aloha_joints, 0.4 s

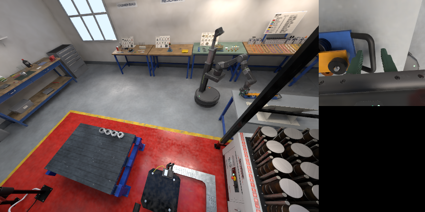R joints 22 56 59 0 65 -153, 626 -299 37, 0 0 -100, -76 -66 0, 38. Torso joints 416. Base. Camera 797 -1905 1317, -54 34 -77, 64 76 -11
[0.384, 0.978, 1.025, 0.001, 1.139, -2.670, 0.34, 0.416, 0.000, 0.000, 0.000]

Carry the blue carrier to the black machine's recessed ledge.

[0.384, 0.980, 1.022, 0.002, 1.141, -2.671, 0.03, 0.416, 0.000, 0.000, 0.000]
